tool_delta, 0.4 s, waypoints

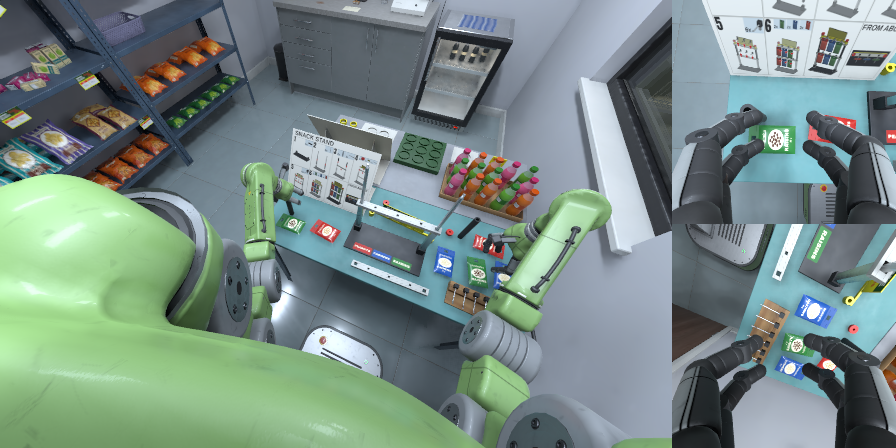R 467 610 247, 0 100 0, -5 0 100, 42, tips 19 -29 146, 18 29 147, -18 28 146, -18 -29 146. L -176 706 554, 19 88 43, 92 -1 -40, 45, tips 18 31 147, 18 -30 146, -18 -30 147, -18 30 147. Base. Camera 912, 0 86 51, 100 0 0

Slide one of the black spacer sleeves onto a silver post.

R500500500500500500499t500501501i500500500m500500500r500500500 L512442527510508483501t500500500i500500500m500499500r500500500 B500500500
